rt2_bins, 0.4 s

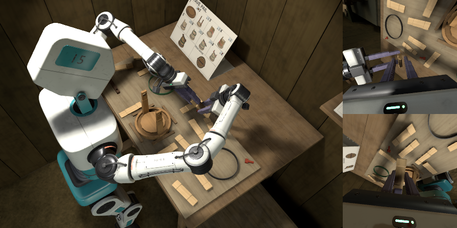R 529 -143 216, -18 51 -84, -83 -54 -15, 32. L 501 -111 252, 44 -45 -78, -36 71 -61, 30. Base. Camera 2 -705 1299, 30 47 -83, 84 -54 0

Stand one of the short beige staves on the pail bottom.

0 128 128 128 128 128 128 255 128 127 128 128 128 128 254 128 128 128
